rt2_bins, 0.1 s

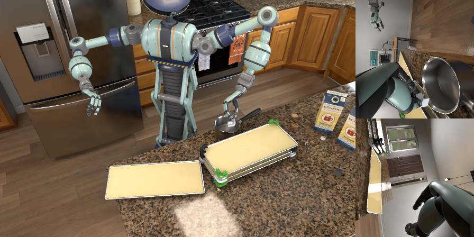R 619 -202 213, 82 21 -54, 9 87 48, 20, tips 15 22 124, 15 71 126, 6 44 74, -10 40 66. L 313 453 133, 60 35 -72, -44 90 8, 3, tips 15 -36 124, 18 -58 127, 5 -50 123, -13 -49 122. Camera 1495 622 1168, -69 -28 -67, -36 93 -2

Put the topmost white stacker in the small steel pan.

0 128 128 128 128 128 128 202 128 128 128 128 128 128 128 128 128 128 128 128 129 124 118 128 129 126 255 127 129 128 128 129 127 128 128 128 128 128 128
